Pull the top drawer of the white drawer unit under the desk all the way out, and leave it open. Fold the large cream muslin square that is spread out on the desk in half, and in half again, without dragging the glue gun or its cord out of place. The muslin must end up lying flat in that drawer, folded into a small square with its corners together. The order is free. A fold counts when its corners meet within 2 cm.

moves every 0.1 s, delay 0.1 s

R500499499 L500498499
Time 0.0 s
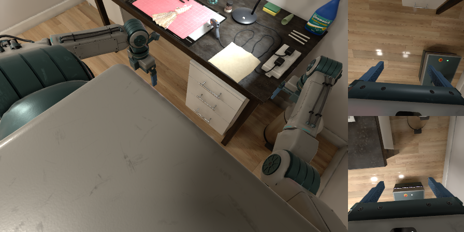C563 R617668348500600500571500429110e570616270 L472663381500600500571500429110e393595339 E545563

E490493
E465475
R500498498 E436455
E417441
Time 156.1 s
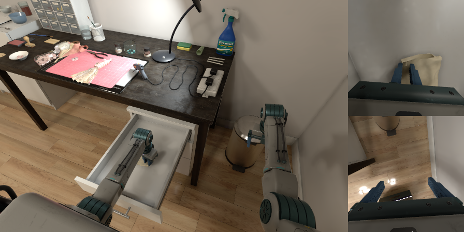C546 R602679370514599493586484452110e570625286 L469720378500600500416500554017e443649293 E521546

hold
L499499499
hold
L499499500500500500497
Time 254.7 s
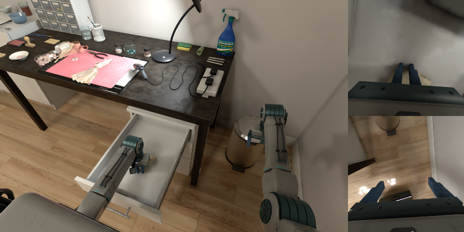C546 R602679370514599493586484452110e571625286 L461720366502600495400503508014e433651283 E521546

L501497498500506501500
L500499498500505501500
L500501499
L500502499
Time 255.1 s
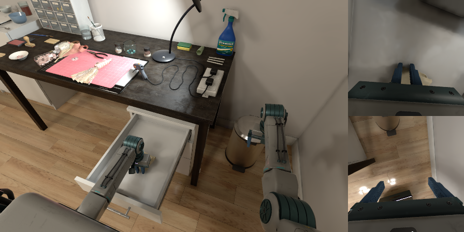C546 R602679370514599493586484452110e571625286 L461719365501600495401502514017e433652282 E521546

L501502499
hold
L500502499
hold
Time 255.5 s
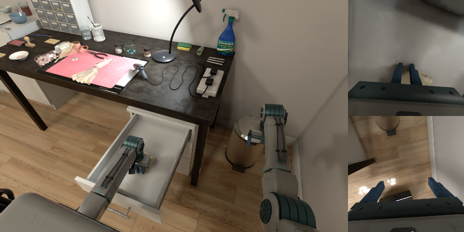C546 R602679370514599493586484452110e571625286 L461720366501600495401502515017e434652283 E521546

hold
L500499500
hold
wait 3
L500498499
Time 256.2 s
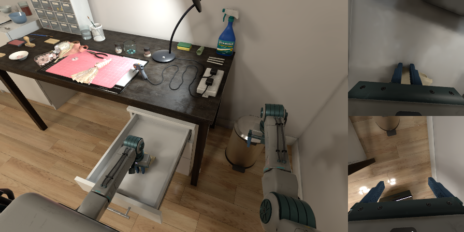C546 R602679370514599493586484452110e571625286 L461720366501600495401502515017e434652283 E521546

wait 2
L500499500
L500499500500500500506
L501500499
L501502498500500499510
L502502497
L502502497
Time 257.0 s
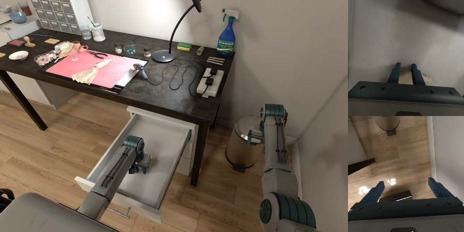C546 R602679370514599493586484452110e570625286 L461720366502600495401503515027e434652283 E521546

L503502497500500500500
hold
L502502498
L502502498500500500500
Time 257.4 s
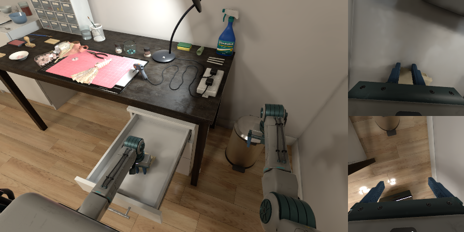C546 R602679370514599493586484452110e571625286 L462720365502600495401502515027e434652283 E521546

hold
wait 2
L500499498
L500496498500500501500
L500491499500498501500
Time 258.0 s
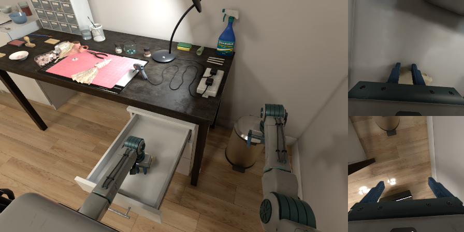C546 R602679370514599493586484452110e571625286 L462720365502600495401502515027e434652282 E521546

L501486500500496501500
L503485501500491501500
L506487502500486501500
L509491504500482501500
